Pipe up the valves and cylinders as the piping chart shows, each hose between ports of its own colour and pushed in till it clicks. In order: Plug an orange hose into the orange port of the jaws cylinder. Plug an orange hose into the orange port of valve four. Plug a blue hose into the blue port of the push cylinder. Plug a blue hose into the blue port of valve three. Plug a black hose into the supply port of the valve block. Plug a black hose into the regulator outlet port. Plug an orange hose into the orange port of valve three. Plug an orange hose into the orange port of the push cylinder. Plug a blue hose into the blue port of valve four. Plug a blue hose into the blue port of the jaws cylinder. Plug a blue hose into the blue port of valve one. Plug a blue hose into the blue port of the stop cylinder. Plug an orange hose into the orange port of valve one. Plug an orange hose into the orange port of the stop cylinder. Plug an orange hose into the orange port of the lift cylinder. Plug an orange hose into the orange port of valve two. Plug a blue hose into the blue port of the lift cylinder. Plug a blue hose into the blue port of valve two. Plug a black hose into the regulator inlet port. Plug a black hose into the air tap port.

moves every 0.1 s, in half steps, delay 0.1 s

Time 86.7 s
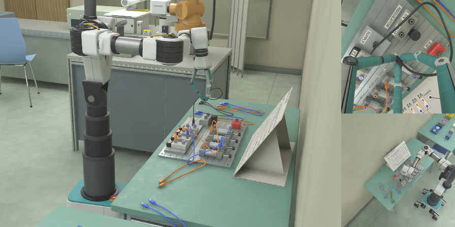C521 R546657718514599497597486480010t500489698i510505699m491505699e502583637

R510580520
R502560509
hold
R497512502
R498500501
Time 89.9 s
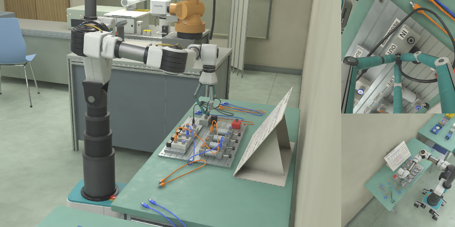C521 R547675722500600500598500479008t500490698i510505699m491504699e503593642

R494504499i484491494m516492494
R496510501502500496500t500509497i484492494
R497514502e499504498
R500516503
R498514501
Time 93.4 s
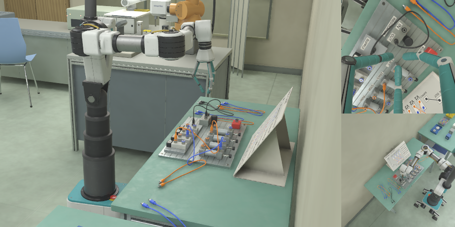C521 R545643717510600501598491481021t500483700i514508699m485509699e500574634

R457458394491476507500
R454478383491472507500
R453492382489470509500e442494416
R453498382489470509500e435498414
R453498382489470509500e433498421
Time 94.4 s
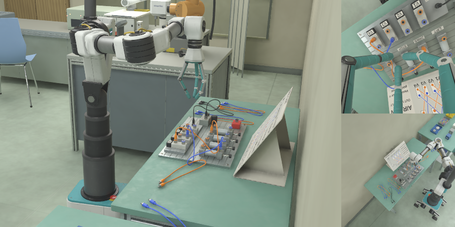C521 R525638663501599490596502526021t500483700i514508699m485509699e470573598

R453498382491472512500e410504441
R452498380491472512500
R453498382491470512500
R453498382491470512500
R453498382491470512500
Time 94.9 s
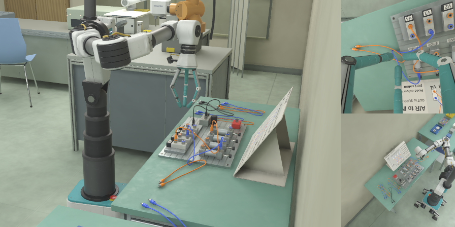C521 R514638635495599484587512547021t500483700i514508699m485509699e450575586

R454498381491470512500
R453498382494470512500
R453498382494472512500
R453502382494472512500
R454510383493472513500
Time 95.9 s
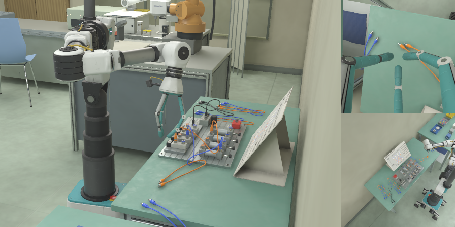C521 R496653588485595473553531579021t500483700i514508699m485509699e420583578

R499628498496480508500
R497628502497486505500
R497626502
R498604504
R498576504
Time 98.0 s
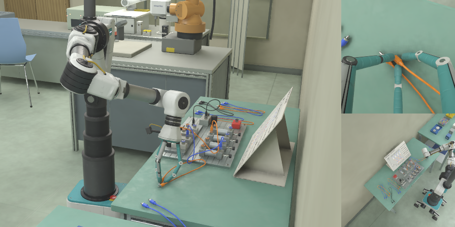C521 R496692587484594470545534582014t500486699i511506700m489506700e426592579

Rt500500501i497499499m502499499
R493502498t500504499i493496497m506496497
R494496499
R496486501
R497466502
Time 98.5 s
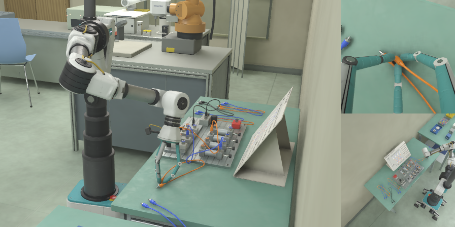C521 R495692586484594470546534582011t500487699i510505700m490505700e425592579

R498452501
R500458503
hold
hold
hold
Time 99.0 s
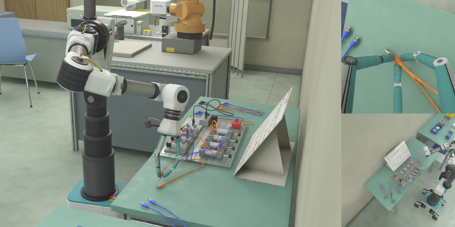C521 R495685586484594470545534582011t500487699i510505699m490505700e424590579

R500472510t500504499i493497498m507497498
R503444520t500505499i492496497m508496497e499482498
R506412531506498498500
R507394538512496496500
R507386548518496494500
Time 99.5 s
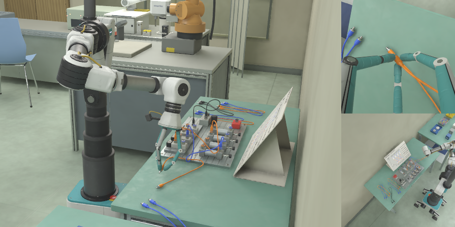C521 R496675589485595472545532583010t500487699i510505699m490505699e422586578

R510390558524494491500
R515408577527494492500
R520430594528494491500
R524458608528494491500
R526478614527492489500
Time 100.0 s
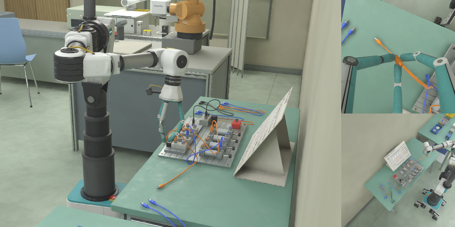C521 R500655606493599489543513589010t500487699i509505699m490505699e422582578

R524492618527492489500e518494501
R524496618529494488500e520492502
R526496620529494488500
R526498620529494488500
R526498620529492488500
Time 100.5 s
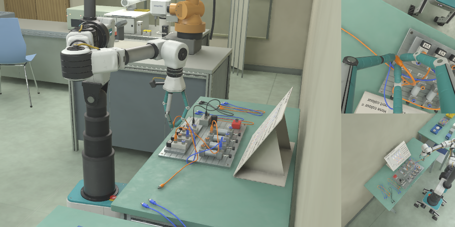C521 R507654634501600510538490592010t500487699i509505699m490505699e428581579

R526500620527492486500
R524506618527494486500
R523520614524494486500
R519550592518496491500
R514576566e529530508
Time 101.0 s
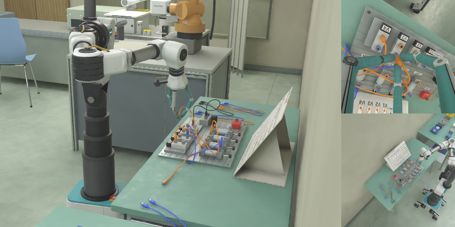C521 R513656661510595529531469590010t500487699i509505699m490505699e437585581

R506582536e518528506
R501566517
R497540505
hold
hold
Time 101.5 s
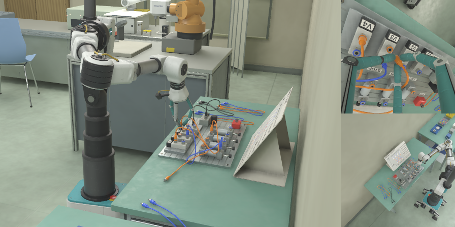C521 R514670667510594532530466589010t500487699i509505699m490504699e441590582

hold
R501508502
R503518500
R503520500
R501516502
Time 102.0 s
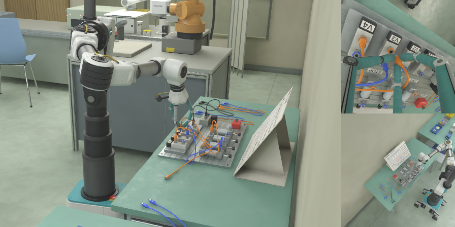C521 R515673667511594532530466589010t500487699i509505699m490504699e441591583

hold
hold
hold
R497500502493500501500
R498500504484500505500
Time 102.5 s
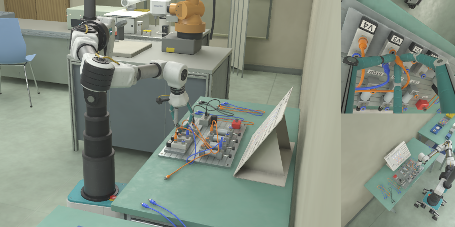C521 R515674667511594532530466589010t500488699i509505699m490505699e441591583

R498498507473500508500
R499498508464500513500
R499498508460500514500
R499498508460500514500
R499498506471500508500e564486533
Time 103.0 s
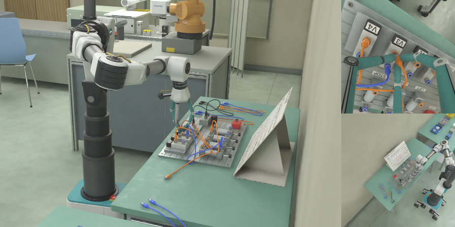C521 R515675667503599510532490594009t500489699i509505699m490505699e458590590

Rm509496497
hold
hold
hold
hold
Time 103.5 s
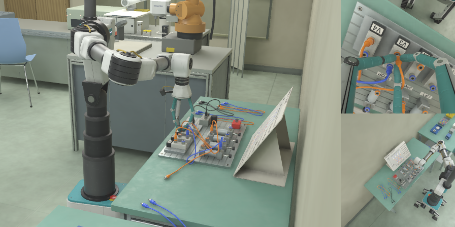C521 R515674666501600500532500595008t500489699i509505699m490504699e462589592

R495500497508500494500t500504498i490494496m511495496
R489500493516500485500t500511496i483490493m519490492
R486500488521500478500t500517493i475485488m527486487
R486502488520500477500i475485488
R489508493515500483500m527486487
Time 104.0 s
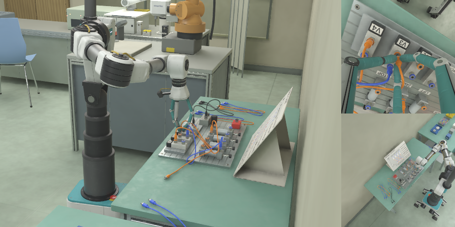C521 R514674666510599509532488594006t500492697i508505699m490504699e450591586

R495514497
hold
hold
R498508501
hold
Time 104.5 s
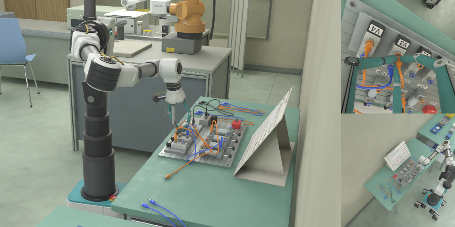C521 R514675665516598514531482593006t500492697i507506698m490503699e446592584

hold
R497506505493500498500
R496506508486500496500
R496510508486500496500
R497516505
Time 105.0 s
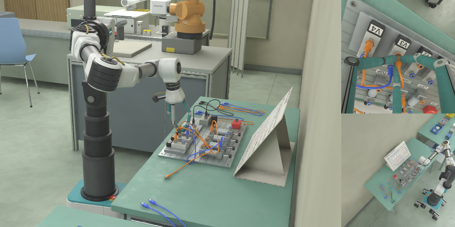C521 R514676665517598510530485594006t500492697i506507698m489503699e449592585

R497522502
R497526500
R497526500
hold
hold
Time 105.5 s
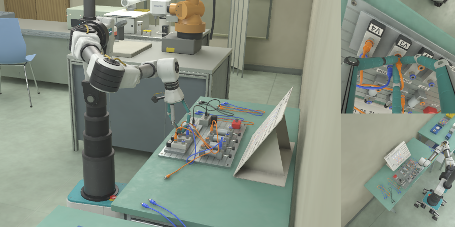C521 R514677666519598508530487595006t500494696i504508697m488502699e449593586

hold
Re496516501
Re488538501
Re484552502
Re484560505
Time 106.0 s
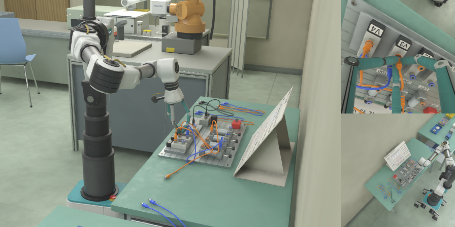C521 R514677666519598508530487595006t500494696i504509697m488502699e448597586

Re482564506
Re481566508
Re480566510
Re480566513
Re480568516
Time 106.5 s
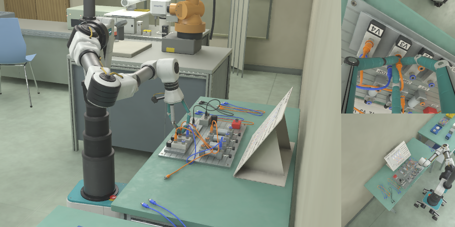C521 R514677666519598508530487595006t500494696i504509697m488501699e445610588

Re479568519
Re479570522
Re479572525
Re479574529
Re478576533
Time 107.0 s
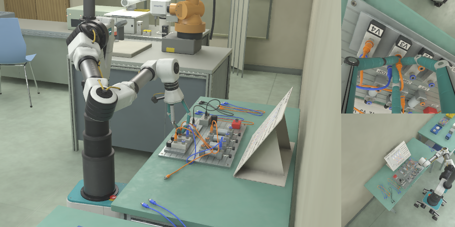C521 R514677666519598508530487594006t500494695i503509697m488501699e442624592

R500520503e478578537
Re478580543
Re478582550
Re475580553
R497516500504500492500e455554530
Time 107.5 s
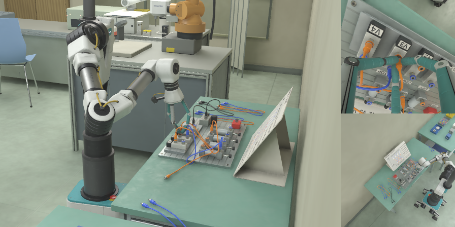C521 R513677666518598508530487594004t500495695i501510696m493493696e438641602

R499508498509500483500e432534508
R500504503510500480500e427550524
R500502500508500484500e436578561
R507498502506500485500m524499491e449614616
R508496501506500485500e458636673
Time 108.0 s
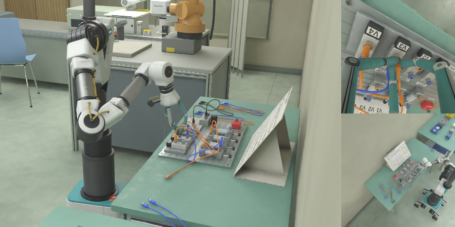C521 R513677666529595514527478594004t500495695i498509696m493491696e426655612

R500500497506502488500e467626694
R496504495503504495500e479580641
R493508498t500511496m525499490
R496510498e486504508
R498512497e482494481
